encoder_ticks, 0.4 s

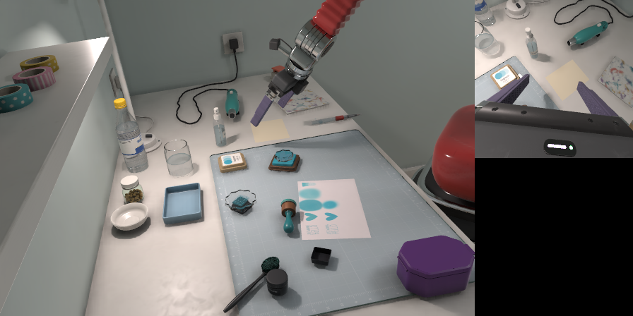R joints -25 24 118 109 -17 93, 612 192 100, 58 -3 -81, -4 -100 1, 126. Camera -9 1098 598, 56 -66 -50, -80 -59 -12
1766,2324,3390,3286,1857,3106,126

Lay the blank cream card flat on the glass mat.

1753,2373,3321,3320,1723,3239,126
